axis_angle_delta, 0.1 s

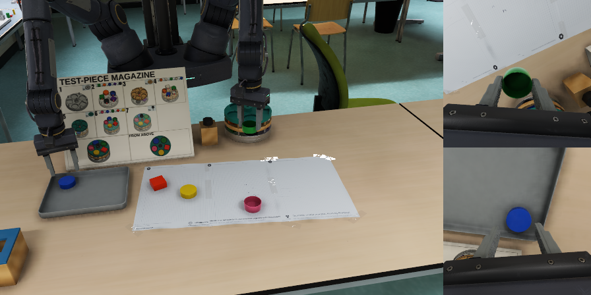R 472 -379 61, 0 0 -100, 16 -99 0, 58. L 495 196 139, 1 0 -100, -65 -76 0, 47. Base. Camera 1516 -111 722, -83 17 -53, 22 97 -3

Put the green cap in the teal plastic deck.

right position: 0.0 0.0 0.0; rotation: -0.41 -0.60 -0.69 0.2
left position: -4.1 1.4 0.9; rotation: -0.13 0.99 0.01 0.4; gripper: 4.3
base: 0.0 0.0 0.0
